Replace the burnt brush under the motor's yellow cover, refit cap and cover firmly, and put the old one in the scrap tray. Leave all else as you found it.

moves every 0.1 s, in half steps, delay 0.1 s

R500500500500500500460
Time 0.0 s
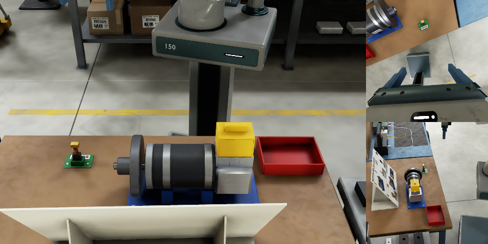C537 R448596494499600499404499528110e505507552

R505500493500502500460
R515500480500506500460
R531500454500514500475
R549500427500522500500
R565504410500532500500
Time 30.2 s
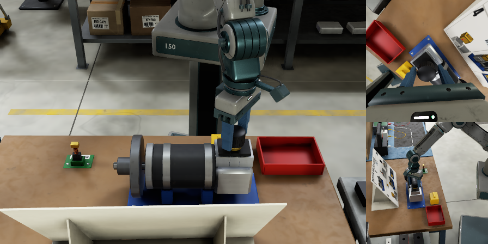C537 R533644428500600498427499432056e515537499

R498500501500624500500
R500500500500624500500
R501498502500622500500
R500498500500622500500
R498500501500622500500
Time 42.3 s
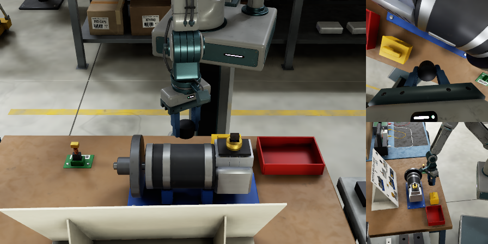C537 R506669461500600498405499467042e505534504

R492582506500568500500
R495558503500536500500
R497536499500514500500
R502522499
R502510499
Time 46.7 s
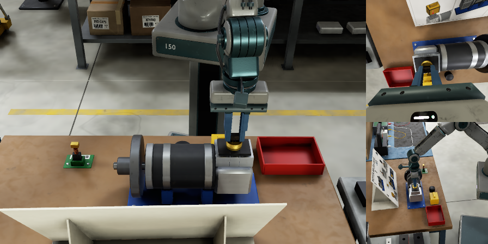C537 R533643428499600499400499500018e523536501

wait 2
R500488500
R500476500
R499456498
R501442497
R501440497
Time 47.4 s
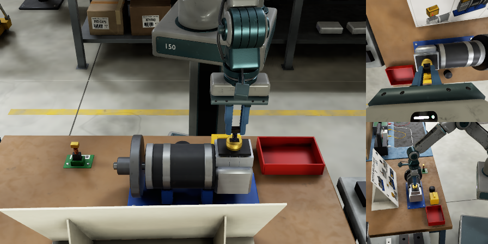C537 R533635428499600499400499500018e523533504

R499452498
R499472498
hold
hold
hold
R511490508503500501500
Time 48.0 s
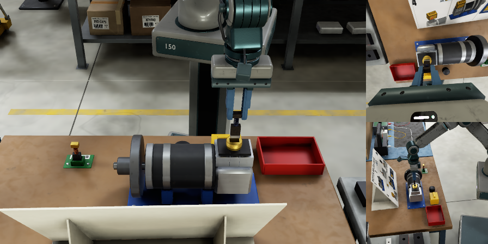C537 R533629427499600499400499500018e523531506

R527484518507500501500
R559498538518500500500
R583524557529500499500
R599550567538500500500
R600562569544500499500
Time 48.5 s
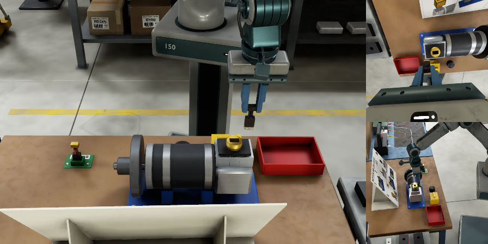C537 R546630436499599513400499500018e529534504

R597574566547500500500
R590580563547500500500
R582588558542500500500
R570590548535500499500
R542574531521500498500
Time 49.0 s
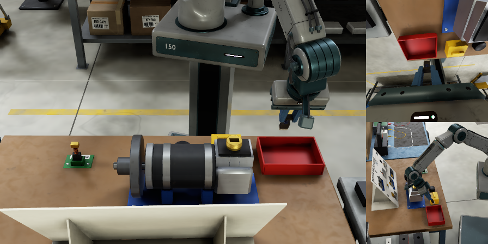C537 R569651452499587550400499500018e541555490

R519550515511500499500
R503524505
hold
hold
hold
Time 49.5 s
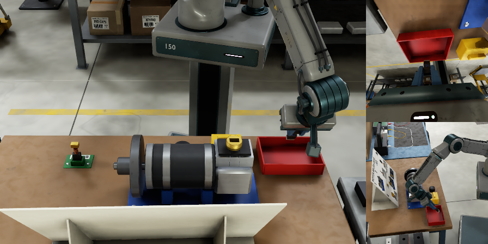C537 R573660456499582557400499500018e542561488

hold
hold
R498512501
R496528502
R498546501
R500552500
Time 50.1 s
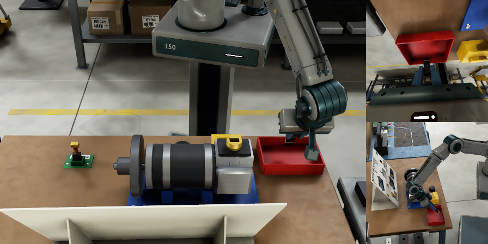C537 R573665456499583556400499500018e543564486

R500544500
R498528501
R498512501
hold
hold
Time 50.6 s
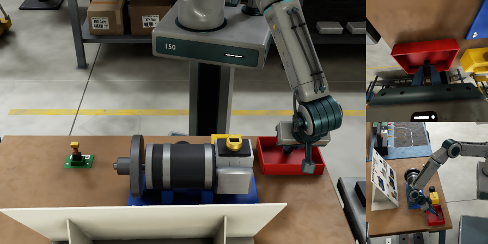C537 R573672456499583556400499500018e543569485

R500500500
R500500500500500500522
hold
hold
hold
R500498500
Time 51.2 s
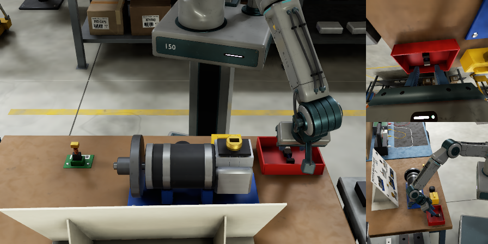C537 R573672456499583556400499500040e543569485

R500482500
R496464500497500499500
R475438499491500500500
R448422498482500500500
R411428496473500500500
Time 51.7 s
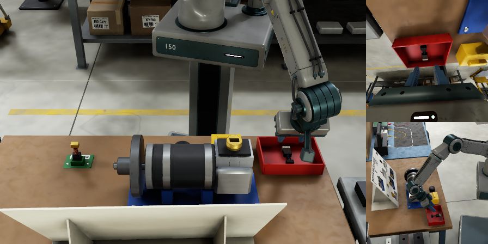C537 R568661455499586551400499500040e540557489

R385448496464500500500
R369470492458500500500
R367482491453500500500
R365492488450500502500
R364498486452500501500
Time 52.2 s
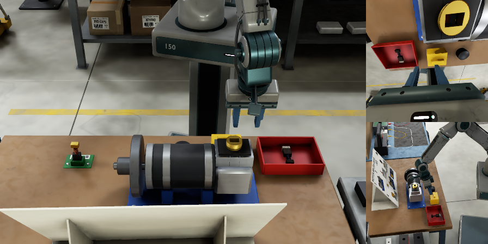C537 R536653453500599515400499500040e524532504

R364502490465498501500
R364504495482500500500
R365508497494500501500
R368512498
R367514500
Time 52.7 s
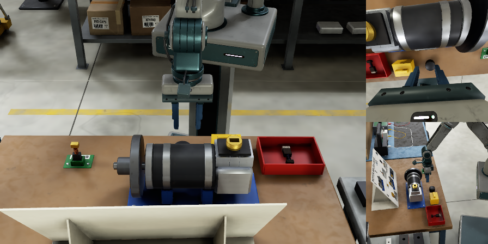C537 R501655452499600499400499500040e506529509

R366514503
R366514503
R368516502
R368518502
R368518504
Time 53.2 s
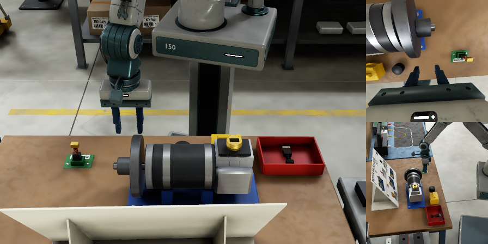C537 R470658452499600499400499500040e491534508

R372516502
R383514501500498500500
R411512501
R445510500
R478504500
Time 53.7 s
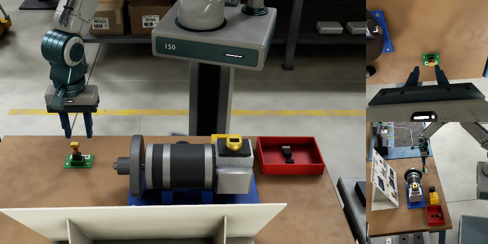C537 R441662453500600499400500499040e473544509

R493500499
hold
hold
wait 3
R498510501
R496520500500502500500
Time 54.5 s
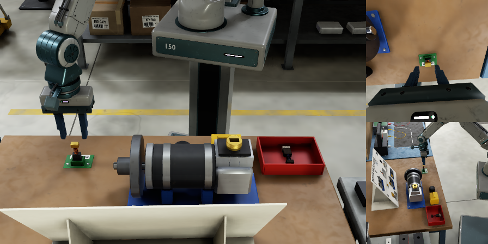C537 R440663453499600499400499499040e472545509

R496528500
R497530499
R497526499
R497520499
R497510499
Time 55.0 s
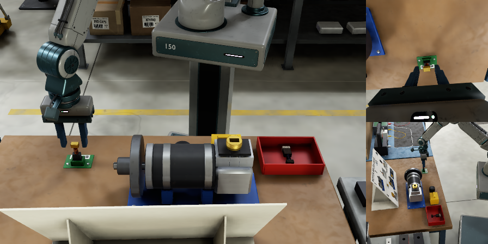C537 R439670453499600499400499500040e470549506

R500504500
hold
R501500502500500500460
hold
hold
hold
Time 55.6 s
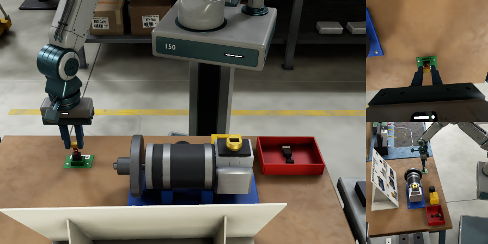C537 R439670453499600499400499500018e470549506

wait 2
R502488499
R502474499
R500456500
R498442501
R498426501
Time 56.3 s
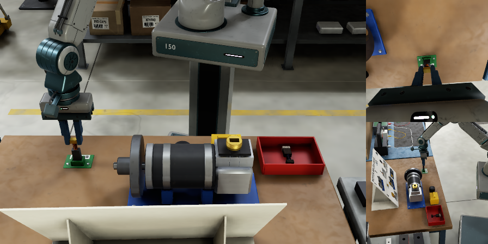C537 R439664453499600499400499500018e472545509

R500416500
R502430499
R502454499
R500480500
hold
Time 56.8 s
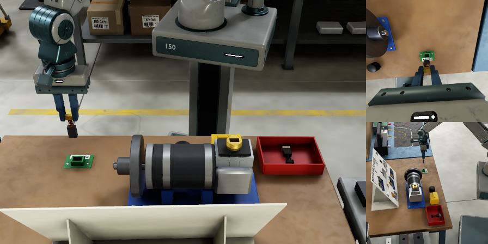C537 R439648453499600499400499500018e475537514

hold
R500500500
R500496500
R503482501
R510464497
R538440491
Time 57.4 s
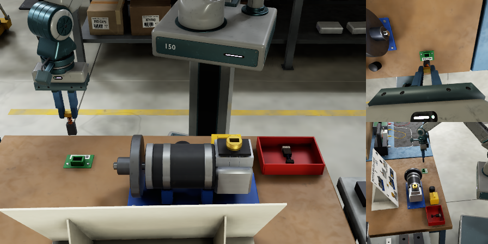C537 R439645453499600499400499500018e476535515

R571424481
R601428475
R617442470
R624462467
R627474465
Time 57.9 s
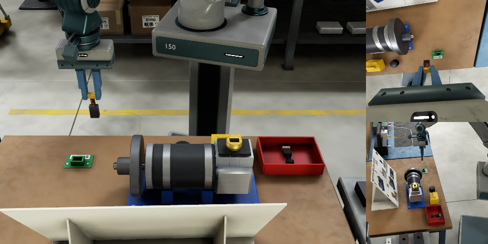C537 R458630448499600499400499500018e488527517

R632484465
R634488464
R636492463
R634496464
R632502465
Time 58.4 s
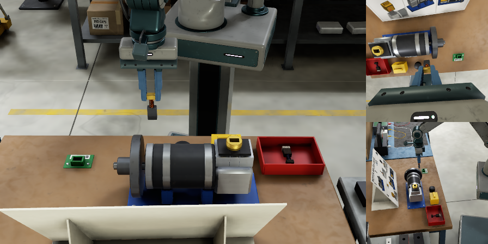C537 R496625438499600499400499500018e506525514

R628506467
R624510467
R615514466
R588516475
R557514485
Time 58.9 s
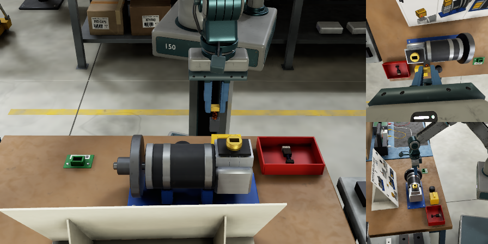C537 R527628429499600499400499500018e518530507

R526506494
hold
hold
hold
hold
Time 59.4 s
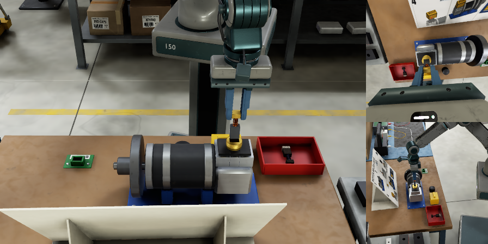C537 R532629428499600499400499500018e520531506

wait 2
R500502500
R501504502
R501510502
R500512500
R500516500
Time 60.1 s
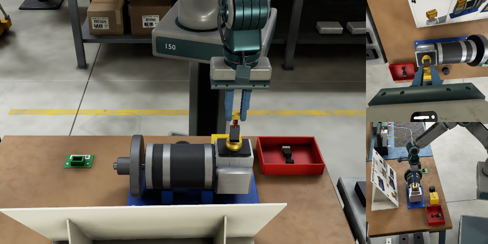C537 R532631428499600499400499500018e520531505

R500516500
R500510500
hold
hold
R500508500
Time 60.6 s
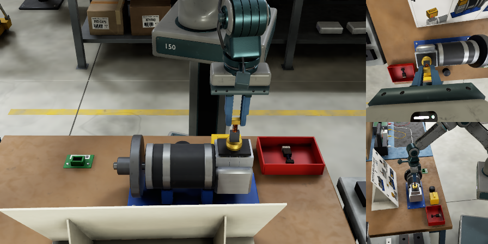C537 R532633428499600499400499500018e520532504

R500518500
R500528500
R498532501
R499532503
R498528501
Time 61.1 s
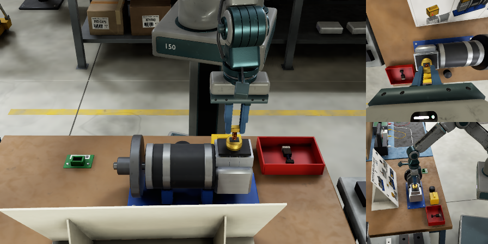C537 R533640428499600499400499500018e520534502

R498522501
R498516501
R498510501
hold
hold
R498502501500500500518
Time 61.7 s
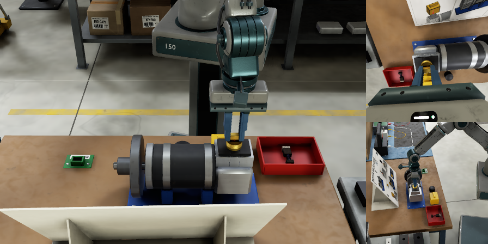C537 R533643428499600499400499500018e520536501

hold
hold
hold
R503490501
R501476502
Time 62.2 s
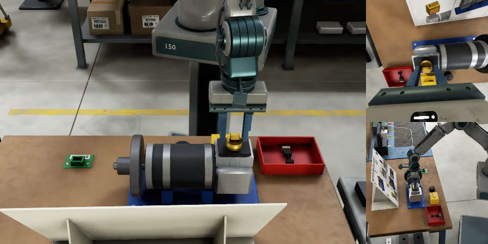C537 R532643428499600499400499500036e520536501

R491464513
R471458536
R452478561500500500528
R437514577
R433552581
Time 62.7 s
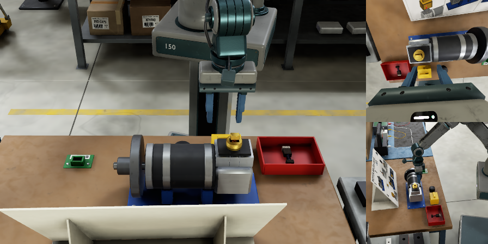C537 R524638439499600498400499500064e516527510

R433568577
R438578570
R445588565
R454596556
R465598546
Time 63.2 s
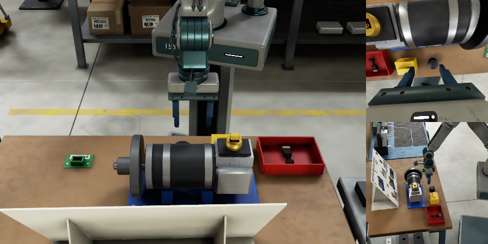C537 R509659457500600499400500500064e508529508

R477584531
R486562518
R495536507
hold
hold
